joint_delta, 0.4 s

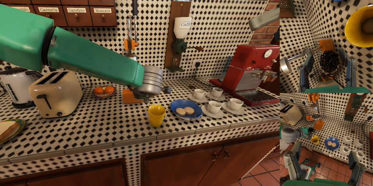R joints 161 79 77 124 -70 -85 -134, 365 -376 418, 70 26 -66, 18 -97 -18, 116. L joints 123 -10 62 88 68 58 16, 573 -137 161, 77 -14 -63, -63 3 -78, 72. Torso joints 331. Base. Camera 131 -24 433, 84 -17 -52, -20 -98 0

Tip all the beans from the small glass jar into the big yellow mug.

R500500500500500499500500 L351556660502368651412478
